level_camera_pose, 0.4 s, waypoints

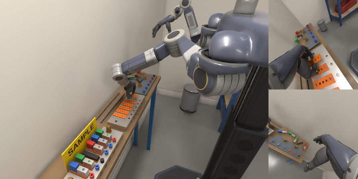R 192 257 1100, 0 100 0, -93 0 36, 96, tips 15 -12 123, 21 106 124, 4 106 125, -13 107 122, -28 104 102. L -7 546 808, 5 100 -2, -36 0 -93, 10, tips 18 -29 107, 18 -63 108, 7 -45 64, -10 -42 57, -22 -41 52. Base. Camera 581, 1 52 85, 100 -2 0
R548564525500600500407500536096t500500500i500500500m500500500r500500500l500500500 L498636452505600498464500407010t500500500i500500500m500500500r500500500l500500500 B500500500

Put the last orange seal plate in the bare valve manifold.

L498638452497600504462502407000t499498498i501505498r500501500l500501501
